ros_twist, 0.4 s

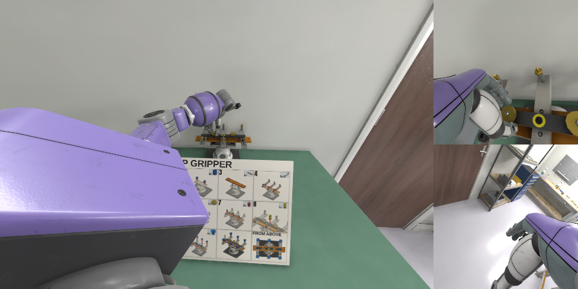R 381 -438 475, 0 0 -100, 98 -18 0, 96, tips 15 -12 123, 21 106 124, 4 106 125, -13 107 122. L 426 706 169, 1 2 -100, 12 -99 -2, 34, tips 15 -22 125, 24 -71 125, 6 -72 125, -10 -40 66. Base. Head 63 32. Camera 127 80 517, 39 76 -52, 89 -45 0

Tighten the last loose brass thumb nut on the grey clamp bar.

right_twist: {linear: {x: 0.000, y: 0.000, z: 0.000}, angular: {x: 0.00, y: 0.00, z: 0.00}}
right_gripper: {position: 0.096}
right_thumb: {thumb_x: 0.000, thumb_y: 0.000, thumb_z: 0.000}
right_index: {index_x: 0.000, index_y: 0.000, index_z: 0.000}
right_middle: {middle_x: 0.000, middle_y: 0.000, middle_z: 0.000}
right_ring: {ring_x: 0.000, ring_y: 0.000, ring_z: 0.000}
left_twist: {linear: {x: 0.001, y: -0.003, z: 0.000}, angular: {x: 0.00, y: 0.00, z: 1.02}}
left_gripper: {position: 0.033}
left_thumb: {thumb_x: 0.000, thumb_y: 0.000, thumb_z: 0.000}
left_index: {index_x: 0.000, index_y: 0.000, index_z: 0.000}
left_middle: {middle_x: 0.000, middle_y: 0.003, middle_z: 0.000}
left_ring: {ring_x: 0.000, ring_y: 0.000, ring_z: 0.000}
cmd_vel: {linear: {x: 0.000, y: 0.000}, angular: {z: 0.000}}
head: {pan: 0.00, tilt: 0.00}
